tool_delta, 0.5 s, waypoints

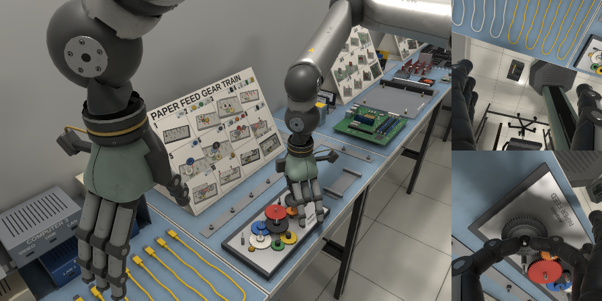R 154 574 634, 2 100 -2, 24 -2 -97, 9, tips 0 -16 129, 23 82 143, 0 11 131, -23 82 143. L -114 306 286, 0 100 0, 49 0 87, 126, tips 0 76 145, 23 -74 147, 0 -74 147, -23 -74 147. Base. Camera 1426, -3 55 84, 100 5 0

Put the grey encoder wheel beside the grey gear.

R500500501500500500501t500500499i500500500m500501500r500500500 B500500500
